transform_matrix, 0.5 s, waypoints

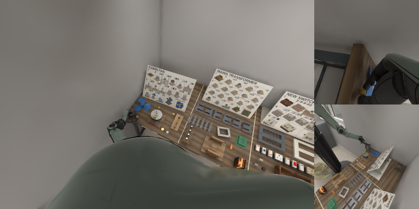R 630 -3 21, 5 -81 -59, 100 7 0, 5, tips 21 40 148, 21 76 150, 8 54 76, -14 52 67. Base. Head -17 57. Camera 96 -21 1001, 52 -16 -84, -30 -95 0
matrix: -0.042 0.998 0.054 0.630 0.586 0.069 -0.807 -0.003 -0.809 -0.002 -0.588 0.021; gripper: 0.005; thumb: 0.021 0.040 0.148; index: 0.021 0.076 0.150; middle: 0.008 0.054 0.076; ring: -0.014 0.052 0.067
base: 0.000 0.000 0.000
head: -0.302 1.001

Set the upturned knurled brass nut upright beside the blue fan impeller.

matrix: -0.043 0.998 0.053 0.630 0.587 0.068 -0.806 -0.003 -0.808 -0.003 -0.589 0.017; gripper: 0.007; thumb: 0.021 0.039 0.148; index: 0.021 0.077 0.150
